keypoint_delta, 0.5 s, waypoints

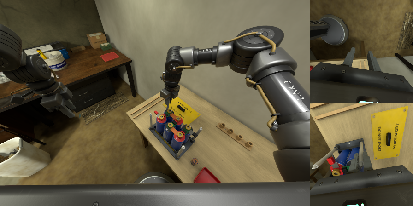R 84 490 422, 0 100 1, 76 0 65, 13. L -374 376 273, 0 100 0, -39 0 92, 37. Base. Camera 674, 0 76 65, 100 0 0

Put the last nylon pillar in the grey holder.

R499512500511500508491500491 L500500500 B500500500
